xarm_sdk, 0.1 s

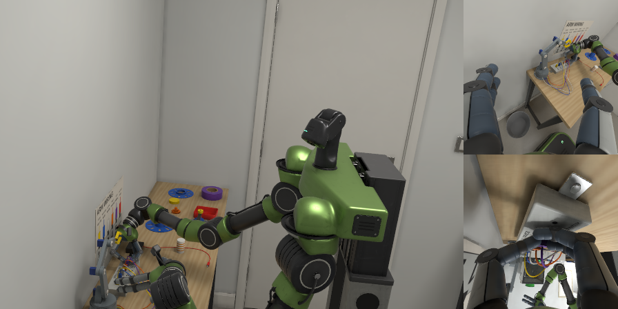R 671 -355 37, -15 61 -78, -89 -43 -16, 0, tips 0 -8 128, 12 -2 127, -12 15 131. L 500 138 315, 67 -63 -39, -63 -76 14, 126, tips 0 75 145, 12 -74 147, -12 -74 147. Base. Camera 255 1310 1046, 3 -95 -30, -99 -6 9
right.set_servo_cartesian([671.4, -354.9, 37.2, -168.4, 37.4, -57.3])
right.set_gripper_position(0)
right.move_thumb(0.0, -8.0, 128.1)
right.move_index(11.5, -1.8, 126.9)
right.move_middle(-11.5, 14.8, 131.3)
left.set_servo_cartesian([500.1, 138.4, 314.7, 159.7, -65.3, -21.1])
left.set_gripper_position(850)
left.move_thumb(0.0, 75.2, 145.4)
left.move_index(11.5, -74.1, 146.5)
left.move_middle(-11.5, -74.1, 146.5)
base.move(0.0, 0.0, 0.0)

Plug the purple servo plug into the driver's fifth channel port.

right.set_servo_cartesian([671.5, -353.9, 37.6, -168.4, 37.4, -57.3])
right.move_thumb(0.0, -10.0, 128.1)
right.move_index(11.5, 0.2, 126.9)
right.move_middle(-11.5, 16.8, 131.3)
left.set_servo_cartesian([499.9, 138.5, 315.0, 159.7, -65.4, -21.1])
